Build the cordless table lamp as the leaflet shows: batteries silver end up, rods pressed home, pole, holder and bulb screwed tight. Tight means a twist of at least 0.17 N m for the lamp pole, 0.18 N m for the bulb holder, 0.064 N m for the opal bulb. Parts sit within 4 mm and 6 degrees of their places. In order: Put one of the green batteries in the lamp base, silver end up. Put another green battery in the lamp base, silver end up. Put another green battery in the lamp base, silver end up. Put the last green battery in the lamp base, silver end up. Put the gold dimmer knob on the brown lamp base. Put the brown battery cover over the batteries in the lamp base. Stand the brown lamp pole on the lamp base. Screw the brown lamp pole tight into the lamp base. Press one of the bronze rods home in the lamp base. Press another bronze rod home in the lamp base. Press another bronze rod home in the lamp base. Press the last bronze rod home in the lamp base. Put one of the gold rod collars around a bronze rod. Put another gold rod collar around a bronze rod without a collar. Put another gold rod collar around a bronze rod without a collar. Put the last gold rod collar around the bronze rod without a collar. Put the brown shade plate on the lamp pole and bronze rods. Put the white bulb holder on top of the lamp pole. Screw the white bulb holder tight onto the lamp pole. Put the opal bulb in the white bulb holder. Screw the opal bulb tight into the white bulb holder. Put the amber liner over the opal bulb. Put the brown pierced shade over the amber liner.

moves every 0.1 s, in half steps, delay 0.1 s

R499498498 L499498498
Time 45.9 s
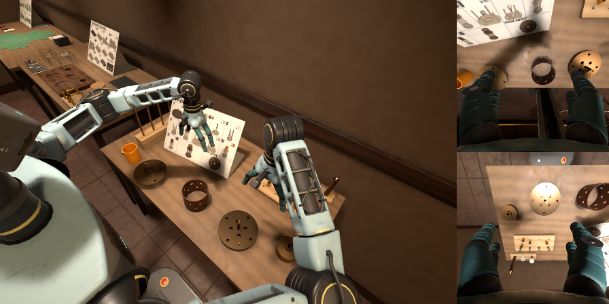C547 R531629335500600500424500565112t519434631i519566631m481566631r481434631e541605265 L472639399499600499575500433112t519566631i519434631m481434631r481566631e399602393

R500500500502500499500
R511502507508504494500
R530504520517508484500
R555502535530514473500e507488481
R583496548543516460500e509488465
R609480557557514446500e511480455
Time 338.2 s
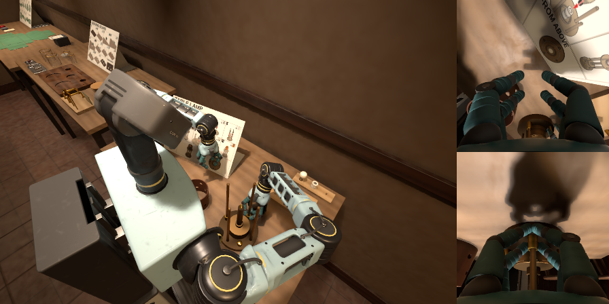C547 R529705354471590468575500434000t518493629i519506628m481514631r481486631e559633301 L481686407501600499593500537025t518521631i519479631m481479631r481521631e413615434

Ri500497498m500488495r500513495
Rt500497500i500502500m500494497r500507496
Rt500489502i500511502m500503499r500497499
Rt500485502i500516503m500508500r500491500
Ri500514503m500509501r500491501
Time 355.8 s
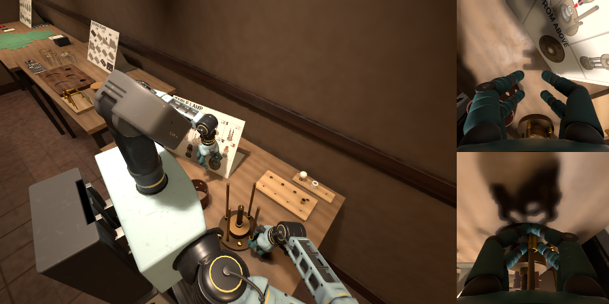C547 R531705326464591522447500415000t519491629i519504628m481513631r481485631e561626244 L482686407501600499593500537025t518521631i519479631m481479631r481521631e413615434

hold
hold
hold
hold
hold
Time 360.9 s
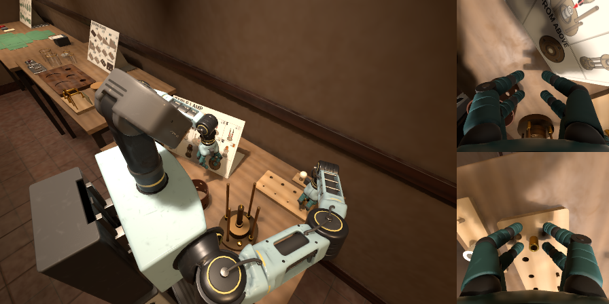C547 R591703368499600500423499436030t519477631i519523631m481523631r481477631e561626301 L482686407501600499593500537025t518521631i519479631m481479631r481521631e413615434

hold
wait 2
R497498497t500504500i500497500m500496500r500504500
R494498499t500504499i500495499m500495499r500505499
Rt500503500i500497500m500497500r500503500
Rt500503499i500495499m500496499r500504499
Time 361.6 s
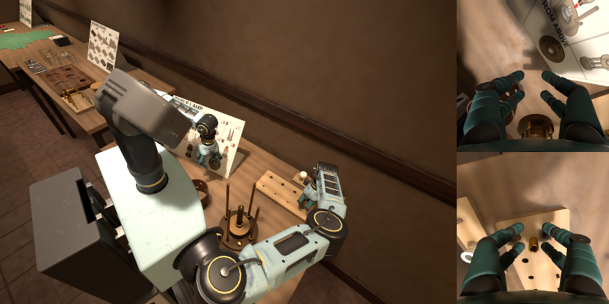C547 R591704368499600500423500436024t519480631i519520631m481520631r481480631e561626301 L482686407501600499593500537025t518521631i519479631m481479631r481521631e413615434

Rt500499500i500501500m500501500r500499500
Rt500500501i500501500m500500501r500500501
Rt500499501m500501501r500499501
hold
Rt500506500i500496501m500495500r500505500
hold
Rt500506500i500495500m500495500r500505500
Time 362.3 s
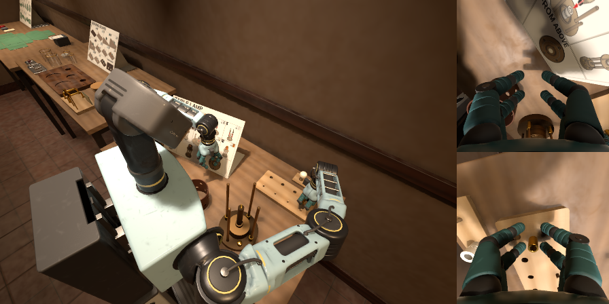C547 R591703368499600500423500436019t519483631i519518631m481518631r481482631e561626301 L482686407501600499593500537025t518521631i519479631m481479631r481521631e413615434

Rt500505500i500494500m500495500r500505500
Ri500494500m500499500r500501500
Rt500503498i500496498m500495498r500505498
Rt500505497i500493496m500490496r500510496
Rt500506497i500490495m500486494r500514494
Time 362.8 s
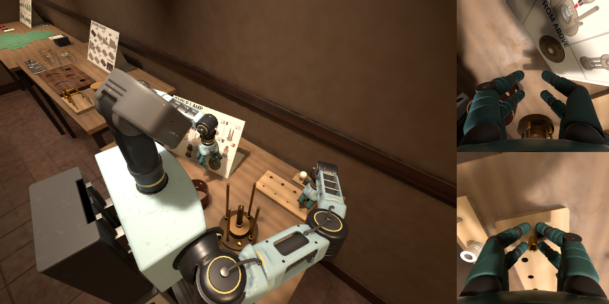C547 R591703368499600500423500436005t519490631i519511631m481516632r481485632e561626301 L482686407501600499593500537025t518521631i519479631m481479631r481521631e413615434

Ri500492496
Ri500495498
hold
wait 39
R499490496
R499474496
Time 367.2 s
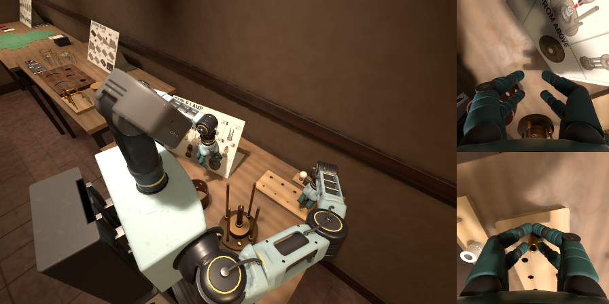C547 R591703368499600500423500436000t519493629i519506628m481514631r481486631e561626301 L482686407501600499593500537025t518521631i519479631m481479631r481521631e413615434

R499446496
R499420496
R499400496
R501388496
R501384496
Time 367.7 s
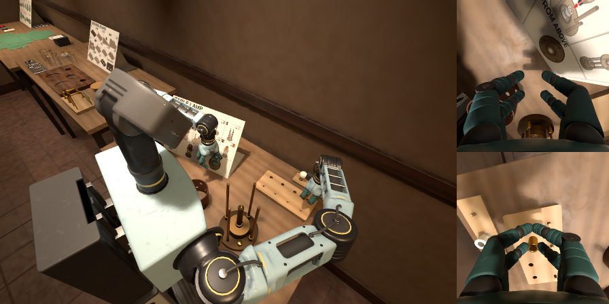C547 R591689368500600501423500436000t519493629i519506628m481514631r481486631e563618297 L482686407501600499593500537025t518521631i519479631m481479631r481521631e413615434

R499388498
R496404499
R498424500
R499448498
R499470498
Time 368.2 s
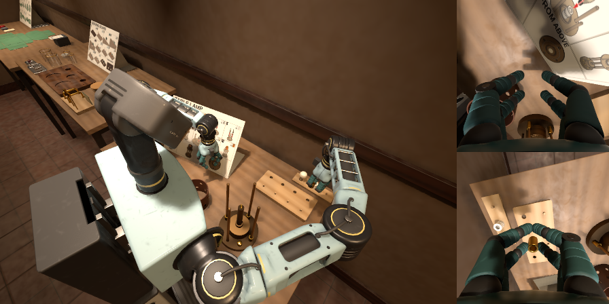C547 R591669368500600501423500436000t519493629i519506628m481514631r481486631e564610296 L482686407501600499593500537025t518521631i519479631m481479631r481521631e413615434

R497486497
R499494498
hold
hold
hold
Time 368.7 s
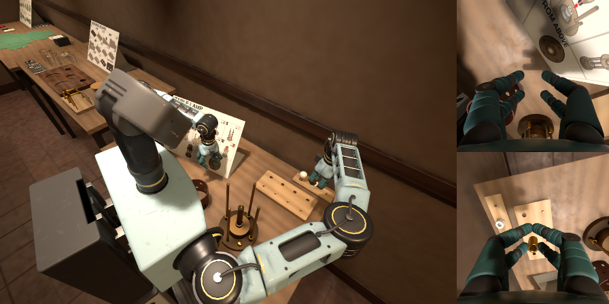C547 R591666368499600500423500436000t519493629i519506628m481514631r481486631e564609296 L482686407501600499593500537025t518521631i519479631m481479631r481521631e413615434

R499496498 L499496498
R499484498e497482505 L499486498e502492500
R499468498e497470505 L499470498e501478502
R499452498e497458503 L500452498e500466500
R497448497e499456504 L500448498e502458500
R499446496e499452504 L499448498e504452501
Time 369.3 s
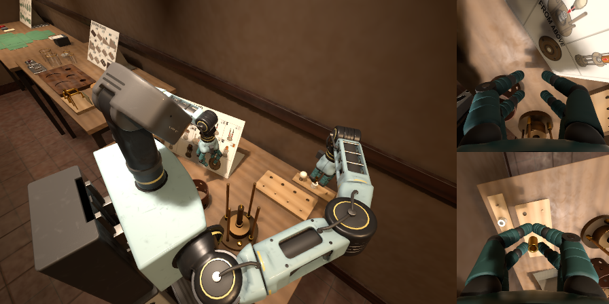C547 R591659368499600500423500436000t519493629i519506628m481514631r481486631e563602296 L482679407501600499593500537025t518521631i519479631m481479631r481521631e412610434

R499452496e499454504 L499452498e504452501
R499454496e499456504 L499452498e502454500
R499458498e499460504 L499456498e504458501
R499456498e499458506 L499456498e503454503
R499456498e499458506 L499458498e504456501
